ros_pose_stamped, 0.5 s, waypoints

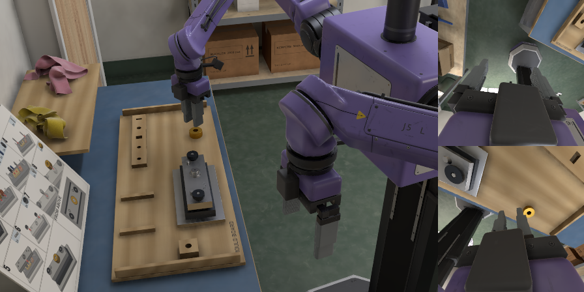R 396 -337 112, 0 0 -100, 45 -90 0, 25. L 401 287 269, 0 0 -100, 0 -100 0, 94. Base. Camera 707 806 837, -26 -78 -57, -94 35 -5
right_pose: {position: {x: 0.3962, y: -0.3367, z: 0.1116}, orientation: {x: -0.973, y: -0.229, z: -0.002, w: 0.002}}
right_gripper: {position: 0.0253}
left_pose: {position: {x: 0.4014, y: 0.2867, z: 0.2690}, orientation: {x: 1.000, y: 0.000, z: 0.000, w: 0.000}}
left_gripper: {position: 0.0940}
base: {forward: 0.0000, left: 0.0000, turn_left: 0.000}

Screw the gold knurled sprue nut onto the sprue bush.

right_pose: {position: {x: 0.3759, y: -0.4011, z: 0.0670}, orientation: {x: -0.856, y: -0.517, z: -0.002, w: 0.002}}
left_pose: {position: {x: 0.4011, y: 0.2861, z: 0.2691}, orientation: {x: 1.000, y: 0.000, z: 0.000, w: 0.000}}
base: {forward: 0.0002, left: 0.0001, turn_left: 0.000}
